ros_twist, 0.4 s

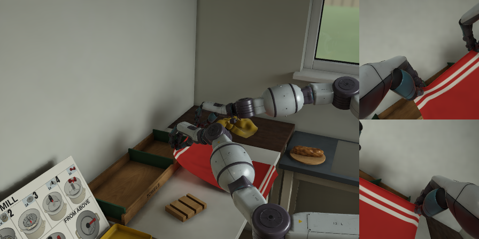R 1099 -241 993, 57 2 -82, 82 2 57, 0, tips 21 47 154, 30 63 155, 5 64 155. L 1085 5 994, 56 -9 -82, -81 12 -57, 0, tips 20 -45 154, 30 -61 154, 6 -61 155. Base. Camera 342 1371 1803, 43 -81 -41, -88 -48 1

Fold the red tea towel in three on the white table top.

right_twist: {linear: {x: 0.058, y: 0.003, z: -0.063}, angular: {x: 0.00, y: 0.02, z: 0.05}}
right_gripper: {position: 0.000}
right_thumb: {thumb_x: 0.000, thumb_y: 0.000, thumb_z: 0.000}
right_index: {index_x: 0.000, index_y: 0.000, index_z: 0.000}
right_middle: {middle_x: 0.000, middle_y: 0.000, middle_z: 0.000}
left_twist: {linear: {x: 0.057, y: 0.003, z: -0.064}, angular: {x: 0.01, y: 0.02, z: 0.00}}
left_gripper: {position: 0.000}
left_thumb: {thumb_x: 0.000, thumb_y: 0.000, thumb_z: 0.000}
left_index: {index_x: 0.000, index_y: 0.000, index_z: 0.000}
left_middle: {middle_x: 0.000, middle_y: 0.000, middle_z: 0.000}
cmd_vel: {linear: {x: 0.000, y: 0.000}, angular: {z: 0.000}}
